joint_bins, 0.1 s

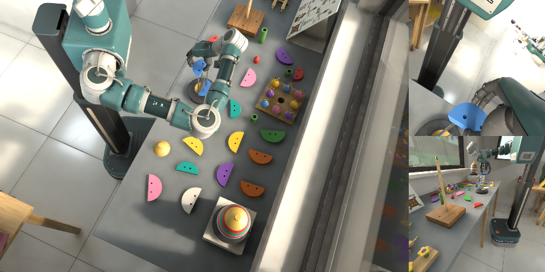R joints 77 15 -82 93 120 -93 -79, 357 86 998, -11 -3 -99, -94 34 10, 40, tips 15 19 124, 23 74 125, 6 74 125, -10 42 58, -22 41 52. Torso joints 731. Base. Camera 384 -652 2061, 1 38 -93, 100 6 4

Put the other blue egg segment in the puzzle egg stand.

128 128 128 128 128 128 128 66 128 128 128 128 128 128 128 128 128 128 128 128 128 128 128 128 128 128 128
